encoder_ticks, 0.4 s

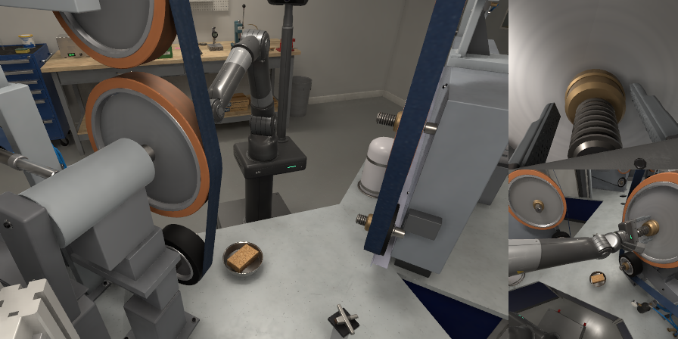R joints 32 17 -5 95 14 -23 45, 656 -473 573, 74 -68 0, -37 -41 -84, 80. Camera 1357 -453 938, -80 25 -55, 29 96 1
2412,2244,1989,3133,2210,1784,2562,80

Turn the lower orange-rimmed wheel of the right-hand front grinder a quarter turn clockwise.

2406,2205,1989,3190,2212,1766,2558,110
